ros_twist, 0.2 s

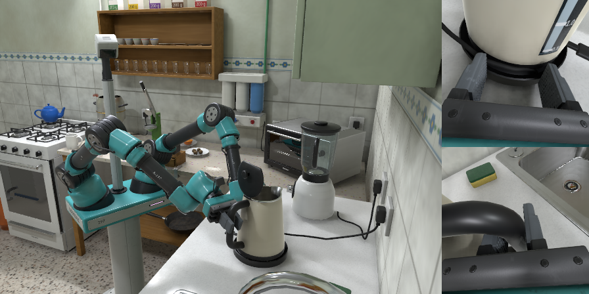R 892 -12 150, 95 -8 -32, -7 -100 5, 23. L 819 176 33, 70 -65 -29, -68 -73 0, 70. Camera 1522 -587 667, -73 61 -31, 64 77 1

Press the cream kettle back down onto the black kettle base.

right_twist: {linear: {x: -0.006, y: 0.005, z: -0.001}, angular: {x: 0.00, y: 0.00, z: 0.00}}
right_gripper: {position: 0.000}
left_twist: {linear: {x: -0.007, y: -0.001, z: -0.001}, angular: {x: 0.00, y: 0.00, z: 0.04}}
left_gripper: {position: 0.070}
